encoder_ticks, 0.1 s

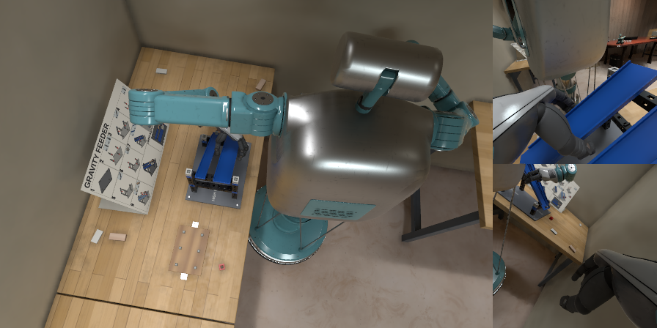R joints 40 43 -42 113 73 -74 -27, 411 -139 210, 0 0 -100, 25 97 0, 21, tips 15 22 125, 15 73 125, 6 43 74. L joints 72 94 -119 126 112 -64 -72, 73 327 159, -57 6 -82, 10 100 1, 67, tips 16 -5 124, 21 -88 125, 4 -88 125. Torso joints 378. Base. Camera -393 281 1282, 36 -2 -93, 8 -100 5
2500,2532,1574,3332,2878,1207,1742,21,15,22,125,15,73,125,6,43,74,2869,3117,693,3482,3321,1324,1229,67,16,-5,124,21,-88,125,4,-88,125,378,0,0,2048

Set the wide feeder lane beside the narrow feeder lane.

2500,2532,1574,3332,2878,1207,1742,22,16,22,125,15,73,125,6,43,74,2870,3127,695,3489,3317,1328,1228,68,15,-5,124,21,-88,125,4,-88,125,378,0,0,2048
